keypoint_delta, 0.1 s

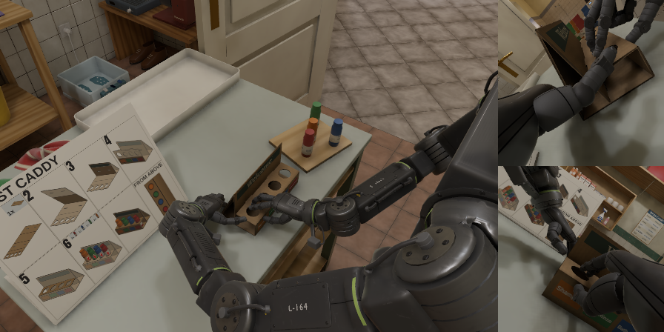R 55 803 588, -49 86 14, -70 -48 52, 31, tips 17 46 96, 20 89 104, 5 90 104, -8 34 56, -18 32 50. L -76 830 603, 8 98 18, -39 20 -90, 32, tips 92 -47 44, 18 -91 104, 4 -93 105, -11 -94 101, -28 -77 91. Base. Camera 838, 1 72 69, 100 -1 0

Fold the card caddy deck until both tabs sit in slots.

R499501501488492510513510492t501516492i500499501m500499500r500500500l500500500 L502502500501500502498502494t500500500i505503501m500500500r500499500l500499500 B500500500
